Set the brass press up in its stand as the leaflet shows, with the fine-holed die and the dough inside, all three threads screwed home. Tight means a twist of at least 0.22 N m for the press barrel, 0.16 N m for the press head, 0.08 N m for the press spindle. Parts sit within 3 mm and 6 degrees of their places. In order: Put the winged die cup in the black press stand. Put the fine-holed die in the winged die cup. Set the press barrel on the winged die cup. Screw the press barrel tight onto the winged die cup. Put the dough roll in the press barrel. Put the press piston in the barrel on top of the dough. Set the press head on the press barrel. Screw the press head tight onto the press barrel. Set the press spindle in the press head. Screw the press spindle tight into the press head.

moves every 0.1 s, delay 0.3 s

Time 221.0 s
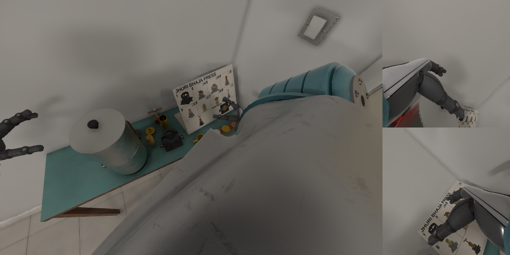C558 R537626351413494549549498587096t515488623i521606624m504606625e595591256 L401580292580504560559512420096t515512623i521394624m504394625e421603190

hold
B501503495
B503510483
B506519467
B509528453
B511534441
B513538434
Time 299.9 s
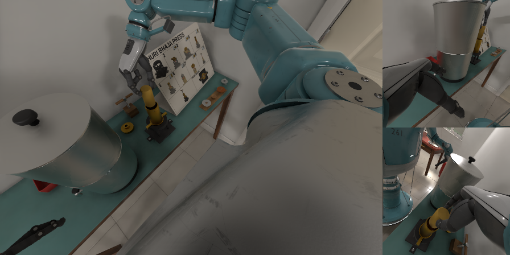C558 R465583334516598487435500424020t515522624i515569625m506545563e540539351 L427610229558575533550500413096t515512623i521394624m504394625e437578125

R500521500e501505500
R500521500e500506500
R500520500
R500516500t500508499i501493499
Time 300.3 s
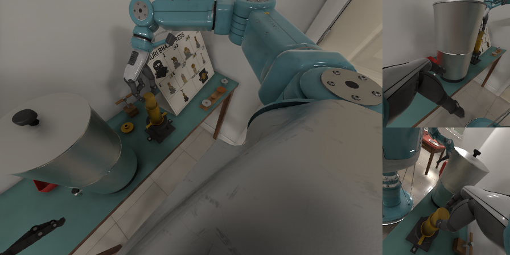C558 R465591334516598486435500424020t515522624i515569625m506545563e540542350 L427610229558575533550500413096t515512623i521394624m504394625e437578124

R500509500t500503500i500498500
R500503500t500499500i500501500
Rt500499500i500501500
Rt500498500i500502500
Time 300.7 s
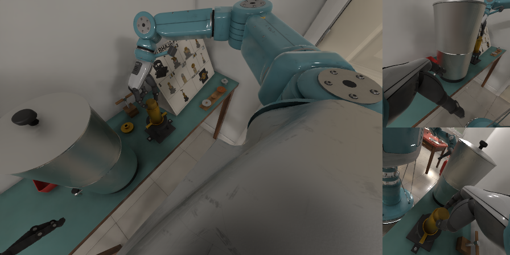C558 R465599334516598486435500424020t515522624i515570625m506545563e540544350 L427610229558575533550500413096t515512623i521394624m504394625e437578124

Rt500497500i500503500m500500501
Rt500494500i500507500m500499505
Rm500498507
Ri500504500m500499507
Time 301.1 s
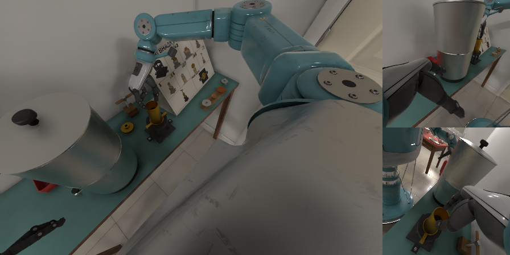C558 R465599334516598486435500424023t515520624i515572625m506545563e540545350 L427610229558575533550500413096t515512623i521394624m504394625e437578124

Ri500502500m500500506
Rm500501504
hold
hold
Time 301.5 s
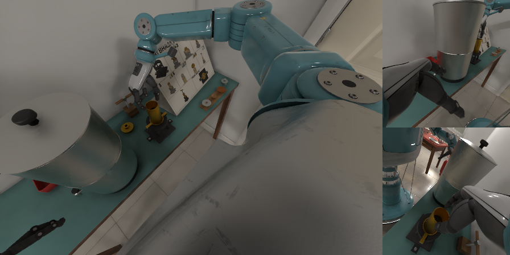C558 R465599334516598487435500424030t515515624i515578625m506543571e540545350 L427610229558575533550500413096t515512623i521394624m504394625e437578124

Rm500500501
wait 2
R503486504
R506473507500501500500t500503500i500497500
R510473509499507501500t500505500i500495500
R513482510498513502500t500505500i500495500
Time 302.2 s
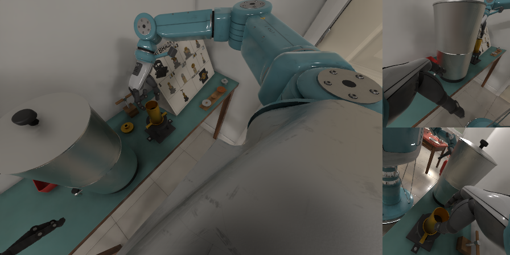C558 R465599334516598487435500424031t515515624i515579625m506544574e540545350 L427610229558575533550500413096t515512623i521394624m504394625e437578124

R514486512498517502500t500505500i500495500
R514487512498519502500t500504500i500495500
R516488512498519503500t500499500i500499500
R518489512498519503500t500504499i500496499m500500499
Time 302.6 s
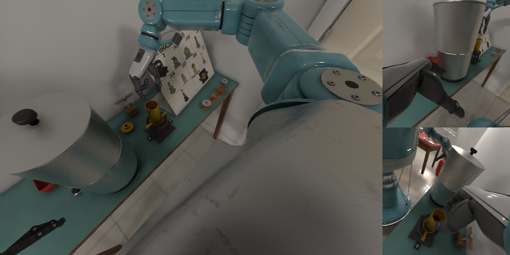C558 R469590338513598484428498430025t515519624i515575625m506544574e547542351 L427610229558574533550500413096t515512623i521394624m504394625e437578125

R520489513498519503500t500502500i500499500m499500500
R520488514498519502500i500498500m499500500
R520488514498519502500t500505499i500494499m500500498
R520488514498519503500t500499500i500501500m501500500
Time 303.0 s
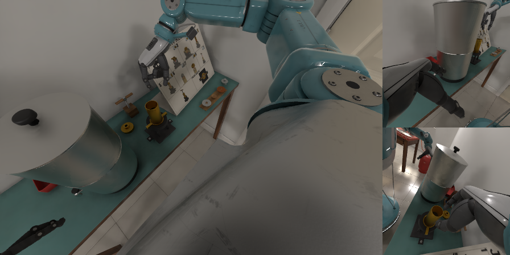C558 R475584342504598479412493453021t515521624i515571625m506544574e562541349 L427610229558574533550500413096t515512623i521394624m504394625e437578124

R520488514498519503500t500499500i500502500
R520488514498519502500
R519489514497519502500
R520490514497519503500
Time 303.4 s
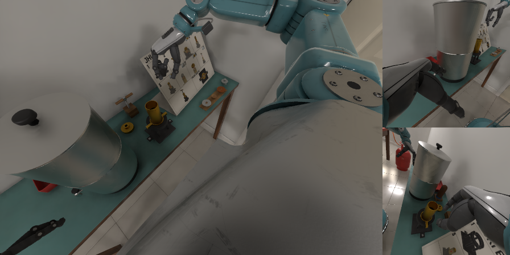C558 R483579348494597476403489479015t515525624i515567625m506543573e576540344 L427610229558574533550500413096t515512623i521394624m504394625e437578124

R520490514498519503500
R520491514498519502500
R519493514498519502500e520504484
R519496515498519503500e519505484
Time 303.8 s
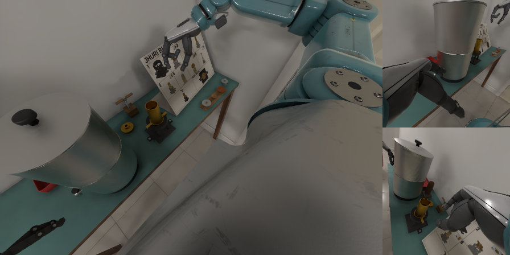C558 R491575354484596476401485507018t515524624i515570625m507543574e587540337 L427610229558574533550500413096t515512623i521394624m504394625e437578124

R520497516498519503500e519504482
R521498517498519503500e518503482
R522502519498519503500
R522504520498519503500
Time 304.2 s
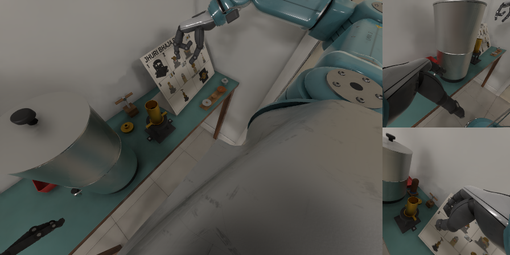C558 R499571360474594479408482535018t515524624i515570625m507543574e597541330 L427609229558574533550500413096t515512623i521394624m504394625e437578124

R522506520498519503500
R522507520499519503500
R521509520498519503500
R521509520498519503500
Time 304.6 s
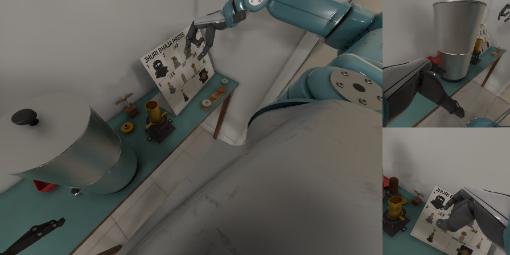C558 R508572368465592485422480559018t515524624i515570625m507543574e603542322 L427610229558575533550500413096t515512623i521394624m504394625e437578124

R521509521498519503500e507501489
R521509521499519503500e506502491
R521509520499519503500
R521508519498519503500
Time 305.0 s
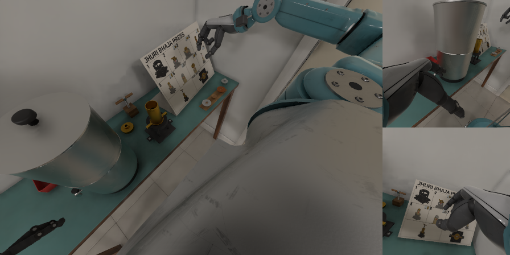C558 R516575377457590493442479579018t515524624i515570625m507543574e607542316 L427610229558575533550500413096t515512623i521394624m504394625e437578124

R520511518498519503500
R519511518498519503500
R521512518498519503500
R523514519498520503500
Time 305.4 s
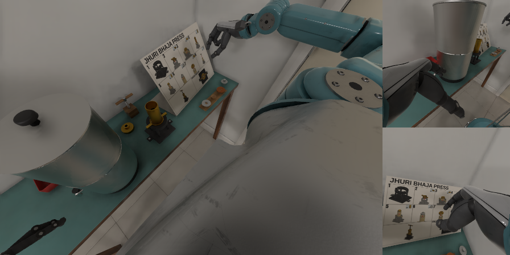C558 R524579386452588503467479592018t515524624i515570625m507543574e609543314 L427610229558575533550500413096t515512623i521394624m504394625e437579125

R524518519498520503500e500509499
R525523519498519504500e500511499
R526527517498519504500e499514500
R525529515497519504500
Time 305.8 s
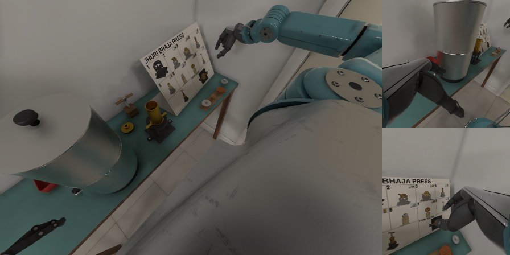C558 R533584394451586514494481598018t515524624i515570625m507543574e610544312 L427610229558575533550500413096t515512623i521394624m504394625e437579125

R522529512497519503500
R519529510497519503500
R517529509497519504500
R517531509497519504500
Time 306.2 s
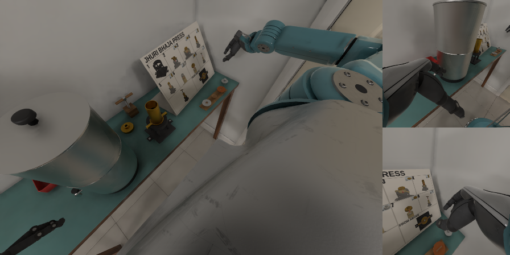C558 R544594402451584524522485596018t515523624i515570625m507543574e610548312 L427609229558575533550500413096t515512623i521394624m504394625e437578124

R518533509497519503500
R518533508497519503500
R517532508497519503500e488496518
R516530508497518503500e484488524
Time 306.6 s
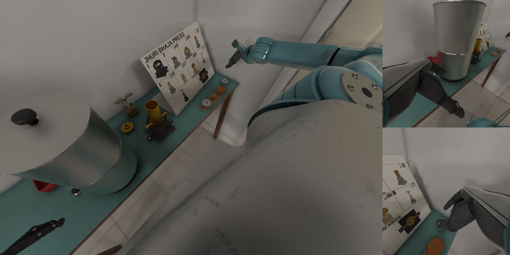C558 R552607406454583533548492587018t515523624i515570625m507543574e608552315 L427609229558575533550500413096t515512623i521394624m504394625e437578124

R514526507498515502500e484488522
R510520505498511502500e486491518
R505511502499507501500e490494512
hold
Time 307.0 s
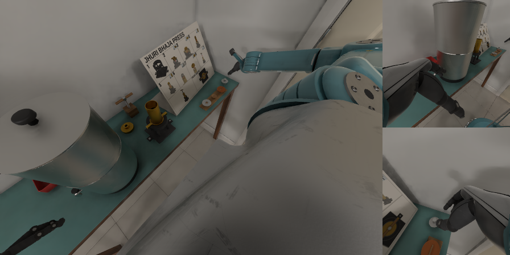C558 R559620410461582541570498572018t515523624i515570625m507543574e603550322 L427609229558575533550500413096t515512623i521394624m504394625e437578124

R500500500
hold
hold
R495509506
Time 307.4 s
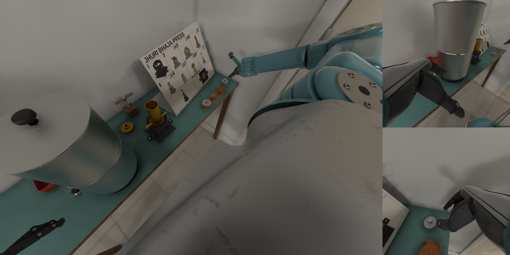C558 R562626411464582544577500563018t515523624i515570625m507543574e599548327 L427610229558575533550500413096t515512623i521394624m504394625e437578124

R490519511500499500500
R486524515
R487525514e463499526
R489522511e470504519
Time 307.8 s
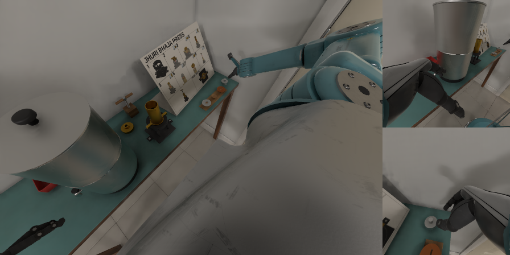C558 R561628413464582544577500564018t515523624i515570625m507543574e597548329 L427610229558575533550500413096t515512623i521394624m504394625e437578125

R492519508e480510511
R495510505
hold
hold
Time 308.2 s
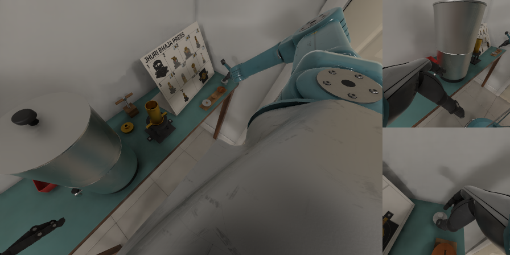C558 R556638418464582543577500564018t515523624i515570625m507543574e583547339 L427610229558575533550500413096t515512623i521394624m504394625e437578124

Rt500502500i500499500
Rt500504500i500497500
Rt500504500
Rt500504500i500497500
Rt500503500i500497500
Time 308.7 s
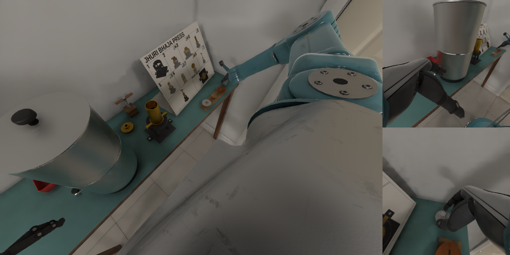C558 R555640419464582543577500564018t515524624i516570625m507543574e581549341 L427609229558575533550500413096t515512623i521394624m504394625e437578124

Rt500503500i500497500
Rt500503500i500497500
Rt500503500i500497500
Rt500503500i500497500
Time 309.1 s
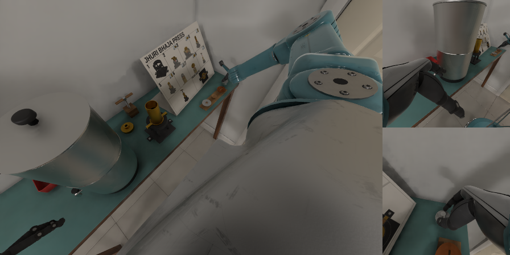C558 R555640419464582543577500564011t515529624i516567625m507543574e581549341 L427610229558575533550500413096t515512623i521394624m504394625e437578124

Rt500503500i500497500
Rt500503500i500497500
Rt500503500i500496500
Rt499499500i500496500
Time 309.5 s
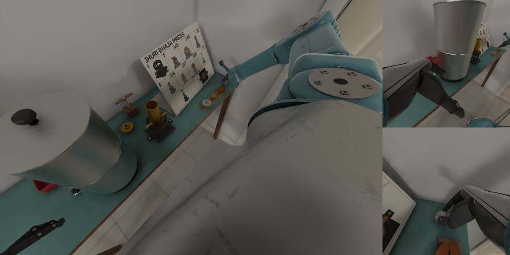C558 R555640419464582543577500564006t516532624i516563625m507543574e581549341 L427610229558575533550500413096t515512623i521394624m504394625e437578124

Rt500503499i500497499
Rt501511496i502491496m500500498
Rt502519494i503485494m500500497
Rt502519493i503484494m500500497
